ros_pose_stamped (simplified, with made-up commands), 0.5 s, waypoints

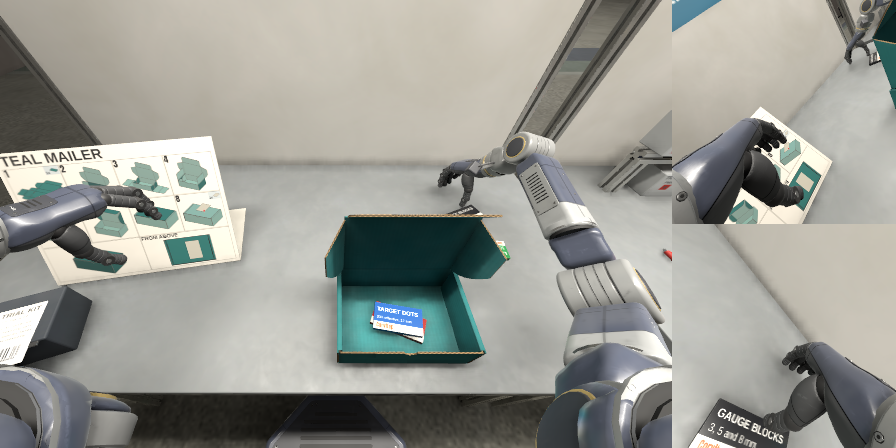R 672 -350 904, 0 0 -100, 93 37 0, 78, tips 15 0 124, 21 94 125, 4 93 125, -13 94 121, -27 95 107. L 362 328 1087, 31 -15 -94, -85 40 -34, 68, tips 15 -5 124, 21 -88 125, 4 -89 125, -12 -89 122, -27 -89 109. Base. Head 0 49. Camera 111 0 1400, 66 0 -75, 0 -100 0
right_pose: {position: {x: 0.6718, y: -0.3500, z: 0.9037}, orientation: {x: 0.562, y: 0.827, z: 0.001, w: 0.001}}
right_gripper: {position: 0.0780}
right_thumb: {thumb_x: 0.0150, thumb_y: 0.0003, thumb_z: 0.1243}
right_index: {index_x: 0.0208, index_y: 0.0937, index_z: 0.1251}
right_middle: {middle_x: 0.0039, middle_y: 0.0929, middle_z: 0.1252}
right_ring: {ring_x: -0.0125, ring_y: 0.0940, ring_z: 0.1212}
right_little: {little_x: -0.0273, little_y: 0.0947, little_z: 0.1071}
left_pose: {position: {x: 0.3617, y: 0.3283, z: 1.0869}, orientation: {x: -0.529, y: 0.831, z: -0.147, w: 0.092}}
left_gripper: {position: 0.0683}
left_thumb: {thumb_x: 0.0151, thumb_y: -0.0050, thumb_z: 0.1244}
left_index: {index_x: 0.0209, index_y: -0.0881, index_z: 0.1254}
left_middle: {middle_x: 0.0037, middle_y: -0.0885, middle_z: 0.1251}
left_ring: {ring_x: -0.0122, ring_y: -0.0888, ring_z: 0.1215}
left_little: {little_x: -0.0275, little_y: -0.0891, little_z: 0.1092}
base: {forward: 0.0000, left: 0.0000, turn_left: 0.000}
head: {pan: 0.001, tilt: 0.850}

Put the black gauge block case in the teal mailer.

right_pose: {position: {x: 0.6056, y: -0.3697, z: 0.9033}, orientation: {x: 0.549, y: 0.836, z: 0.000, w: 0.002}}
right_gripper: {position: 0.0776}
right_thumb: {thumb_x: 0.0152, thumb_y: 0.0004, thumb_z: 0.1238}
right_middle: {middle_x: 0.0039, middle_y: 0.0927, middle_z: 0.1252}
right_ring: {ring_x: -0.0125, ring_y: 0.0939, ring_z: 0.1212}
right_little: {little_x: -0.0273, little_y: 0.0947, little_z: 0.1073}
left_pose: {position: {x: 0.3611, y: 0.3280, z: 1.0872}, orientation: {x: -0.529, y: 0.831, z: -0.147, w: 0.092}}
left_gripper: {position: 0.0686}
left_thumb: {thumb_x: 0.0153, thumb_y: -0.0043, thumb_z: 0.1244}
left_index: {index_x: 0.0209, index_y: -0.0882, index_z: 0.1254}
left_middle: {middle_x: 0.0037, middle_y: -0.0895, middle_z: 0.1251}
left_little: {little_x: -0.0279, little_y: -0.0910, little_z: 0.1091}
base: {forward: 0.0001, left: -0.0001, turn_left: 0.000}
head: {pan: -0.001, tilt: 0.850}
